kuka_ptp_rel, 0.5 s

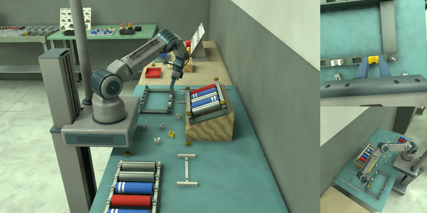R joints -43 67 33 66 -17 62 -110, 319 567 910, -30 0 -95, 1 100 0, 23. Torso joints 614. Base. Camera 401 -1125 1637, -8 89 -46, 100 8 -3

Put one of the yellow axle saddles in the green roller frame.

PTP_REL {A1 -0.18, A2 0.73, A3 -0.12, A4 -0.75, A5 -0.12, A6 0.01, A7 -0.19}
GRIP(13.3)
